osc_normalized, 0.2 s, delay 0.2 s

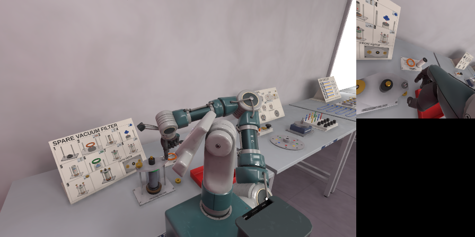R 443 -61 203, 0 0 -100, 84 -55 -1, 28, tips 15 17 124, 15 76 125, 7 43 74, -10 40 66, -21 39 60. Base. Camera -204 253 657, 80 -47 -37, -51 -86 -2

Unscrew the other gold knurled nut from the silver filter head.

[0.031, 0.268, 0.023, 0.003, 0.005, -0.229, 0.43, 0.000, 0.000, 0.000, 0.000, 0.000, 0.000, 0.000, 0.000, 0.000, 0.000, 0.000, 0.000, 0.000, 0.000, 0.000, 0.000, 0.000, 0.000]
